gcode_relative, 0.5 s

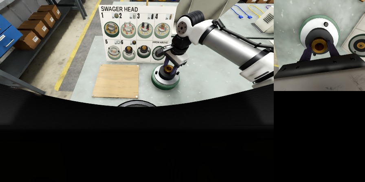R 573 -178 87, 0 0 -100, 87 50 0, 50. Base. Head 0 63. Camera 233 0 483, 45 0 -89, 0 -100 0

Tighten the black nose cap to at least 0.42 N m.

G91 G1 X0.9 Y0.8 Z0.0 A-0.2 B0.0 C-17.9 S39.7
